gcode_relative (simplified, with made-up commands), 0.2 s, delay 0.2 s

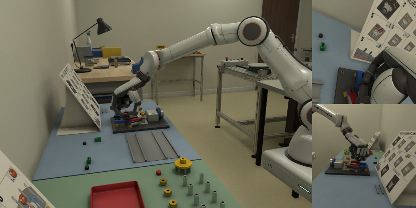R 652 -464 870, 1 3 -100, 87 -49 0, 0, tips 24 52 154, 26 81 156, 9 64 89, -14 61 79, -31 60 72. Base. Camera 853 691 1264, -28 -92 -28, -96 29 -2

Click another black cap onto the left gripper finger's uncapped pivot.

G91 G1 X1.9 Y-0.4 Z-0.7
